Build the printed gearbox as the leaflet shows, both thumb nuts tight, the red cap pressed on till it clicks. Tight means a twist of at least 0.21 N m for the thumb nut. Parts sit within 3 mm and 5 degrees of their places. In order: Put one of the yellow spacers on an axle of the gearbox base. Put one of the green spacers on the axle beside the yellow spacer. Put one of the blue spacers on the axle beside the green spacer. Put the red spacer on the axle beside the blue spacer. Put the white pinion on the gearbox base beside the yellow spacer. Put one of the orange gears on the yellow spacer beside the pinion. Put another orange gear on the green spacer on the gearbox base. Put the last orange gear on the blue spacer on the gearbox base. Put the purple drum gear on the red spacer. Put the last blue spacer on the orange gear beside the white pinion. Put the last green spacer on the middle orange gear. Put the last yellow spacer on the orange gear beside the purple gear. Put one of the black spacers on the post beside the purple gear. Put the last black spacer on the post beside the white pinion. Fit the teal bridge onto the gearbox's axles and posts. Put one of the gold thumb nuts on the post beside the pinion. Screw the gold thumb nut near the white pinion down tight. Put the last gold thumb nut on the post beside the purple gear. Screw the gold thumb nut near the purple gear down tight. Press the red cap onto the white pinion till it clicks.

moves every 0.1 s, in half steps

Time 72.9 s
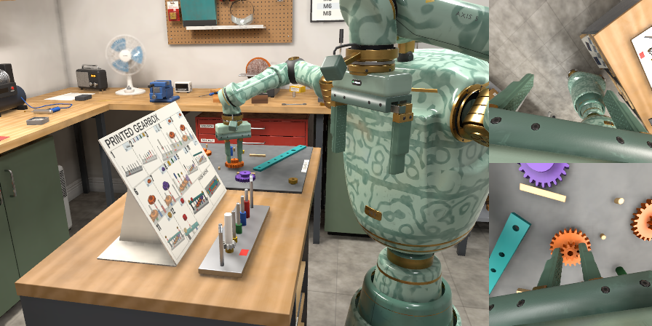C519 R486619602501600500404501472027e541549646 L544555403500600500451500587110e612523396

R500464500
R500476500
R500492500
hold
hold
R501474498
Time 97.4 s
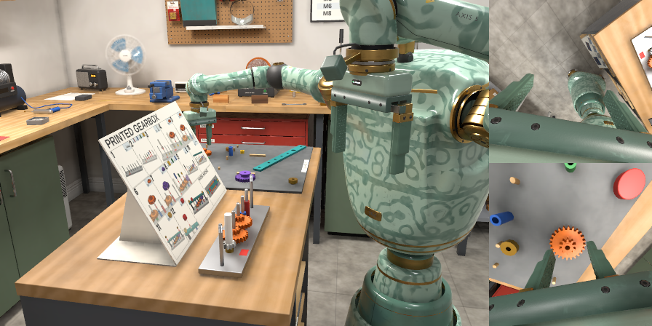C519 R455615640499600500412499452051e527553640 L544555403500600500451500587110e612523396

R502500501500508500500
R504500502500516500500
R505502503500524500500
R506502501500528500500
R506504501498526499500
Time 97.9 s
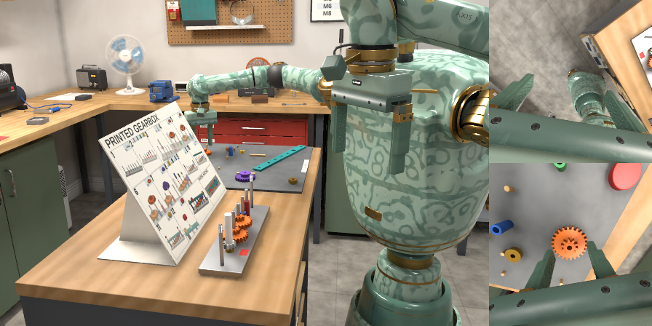C519 R455616641500600500406500467051e528552640 L544555403500600500451500587110e612523396

R504510502498520499500
R504520502500512500500
R502524501
R502518501
R500508500
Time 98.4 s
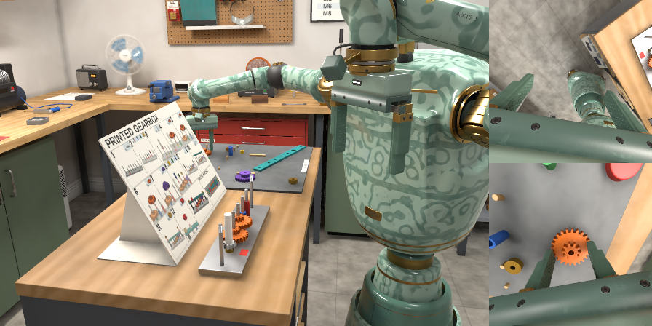C519 R456620641500600500403500476051e527553640 L544555403500600500451500587110e612523396

hold
R500500500
R502500501500500500460
R502500501500500500460
R500498500500500500460
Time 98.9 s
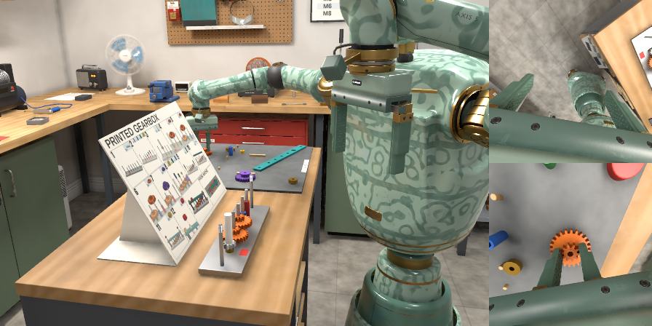C519 R456621641500600500403500476027e527553640 L544555403500600500451500587110e612523396

R501498498500500500490
R501498498500500500490
R502492501500500500490
R501482503
R502470501
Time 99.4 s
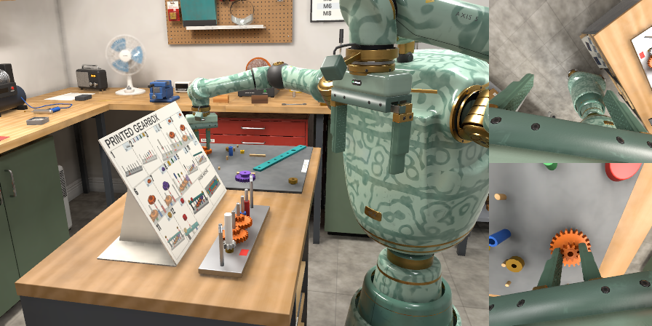C519 R456618641500600500403500476026e528553640 L544555403500600500451500587110e612523396

R503466499
R503476499
hold
hold
hold
R501474498
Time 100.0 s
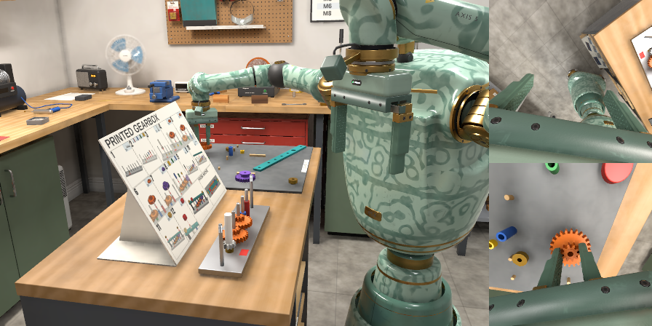C519 R456614641500600500403500476026e528552640 L544555403500600500451500587110e612523396

R504446493
R511424476
R519418458500498500500
R528428436
R538448418499496497500
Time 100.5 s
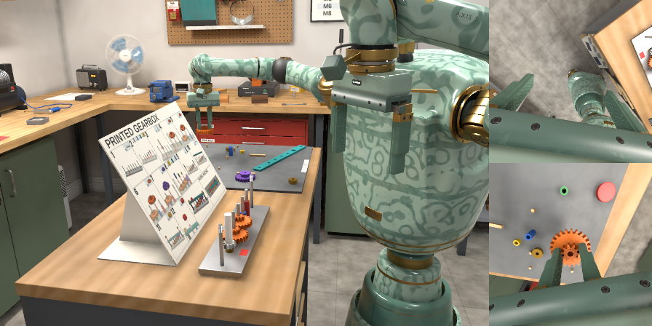C519 R460596632499600500403499476026e532548642 L544555403500600500451500587110e612523396

R542470407e515492506
R543488400498498499500e505500503
R542498398498496499500
R542500398
R542502398498496499500
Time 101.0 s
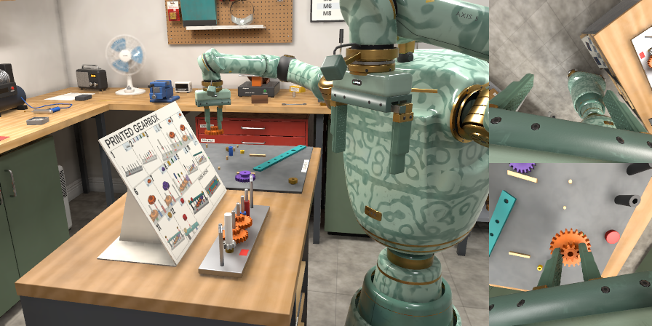C519 R471592606499600501404499473026e533547643 L544555403500600500451500587110e612523396

R539502396
R536502397498496499500
R534502396
R534500396499496497500
R534498396
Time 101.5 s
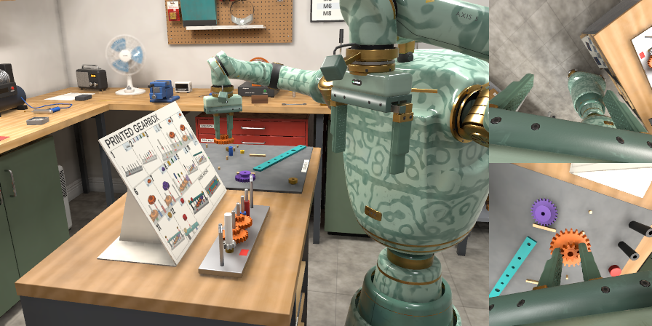C519 R480593581499600501405499470026e521554636 L544555403500600500451500587110e612523396

R531498396498498499500
R530496395498496499500
R529498393e430514423
R524500393498498499500e437498420
R522500393498496499500e441490416
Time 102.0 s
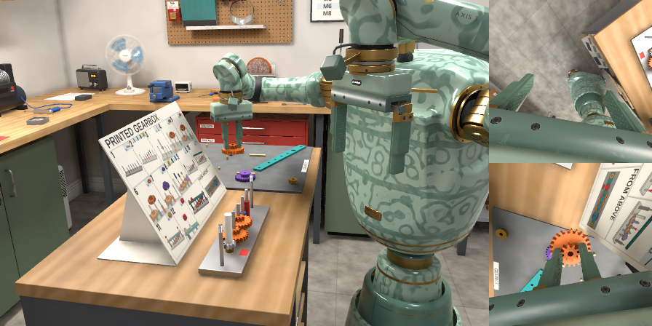C519 R488592550500600500406500467026e502561617 L544555403500600500451500587110e612523396

R516500395e447492409
R513500393499498502500
R512502390497498501500
R514502391498498499500
R513500393498496499500
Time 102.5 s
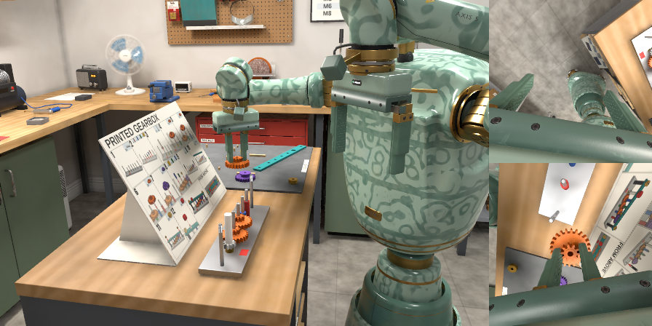C519 R492593520500600501407501464026e490559589 L544555403500600500451500587110e612523396

R513500393e486504397
R515502394497498501500e493508396
R513512400497498501500e501516402
R509524412497498501500
R504530443
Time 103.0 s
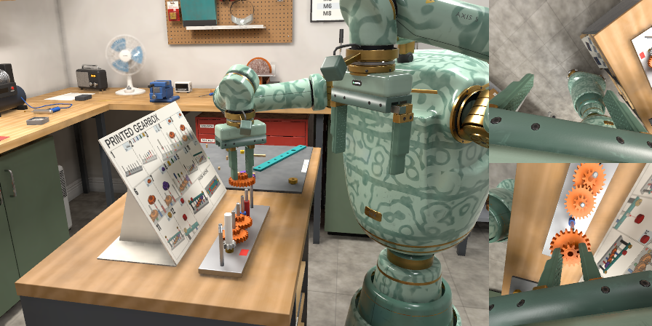C519 R496595493500600501408500461026e489561562 L544555403500600500451500587110e612523396

R500530475
R498520495
hold
hold
hold
hold
